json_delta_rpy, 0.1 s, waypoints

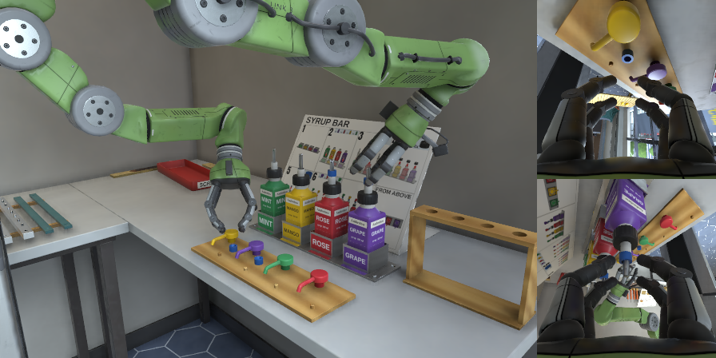R 557 -110 1006, -41 47 -78, -76 -65 0, 28, tips 18 -22 147, 18 22 147, -18 23 147, -18 -22 147. L 357 89 876, -28 -49 -83, 87 -49 0, 28, tips 19 22 146, 18 -22 147, -18 -22 147, -18 22 146. Base. Camera -41 -700 1220, 51 82 -27, 84 -54 -3

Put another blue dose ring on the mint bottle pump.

{"right": {"position": {"x": 0.2, "y": 0.0, "z": -0.5}, "thumb": {"thumb_x": 0.0, "thumb_y": 0.0, "thumb_z": 0.4}, "index": {"index_x": 0.0, "index_y": 0.2, "index_z": 0.4}, "middle": {"middle_x": 0.0, "middle_y": -0.7, "middle_z": 0.1}, "ring": {"ring_x": 0.0, "ring_y": 0.1, "ring_z": 0.0}}, "left": {"position": {"x": -0.3, "y": -0.2, "z": -3.6}, "rotation": {"roll": 0.2, "pitch": -0.2, "yaw": 0.0}, "grip": 0.23, "thumb": {"thumb_x": 0.0, "thumb_y": 0.9, "thumb_z": -0.1}, "index": {"index_x": 0.0, "index_y": -0.3, "index_z": 0.0}, "middle": {"middle_x": 0.0, "middle_y": -0.3, "middle_z": 0.1}, "ring": {"ring_x": 0.0, "ring_y": -0.7, "ring_z": 0.2}}, "base": {"forward": -0.1, "left": -0.6, "turn_left": 0.0}}
